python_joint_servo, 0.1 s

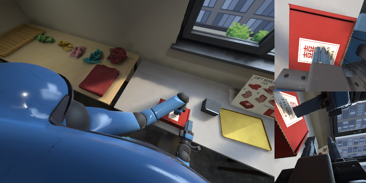R joints 0 -30 98 0 20 -90, 432 -214 911, 100 0 -4, 4 0 100, 40. L joints -37 27 67 7 -88 -53, 495 -128 864, 1 -16 -99, -100 -1 0, 3. Torso joints 744. Base. Camera 93 29 1656, 48 23 -85, 43 -90 0
right.servo_j([-0.006, -0.527, 1.704, 0.003, 0.357, -1.569])
right.gripper.move(0.040)
left.servo_j([-0.641, 0.466, 1.169, 0.122, -1.536, -0.918])
left.gripper.move(0.003)
torso.move(0.744)
base.move(0.000, 0.000, 0.000)

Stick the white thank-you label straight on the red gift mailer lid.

right.servo_j([-0.005, -0.527, 1.703, 0.002, 0.357, -1.568])
left.servo_j([-0.646, 0.455, 1.194, 0.122, -1.549, -0.911])
left.gripper.move(0.007)
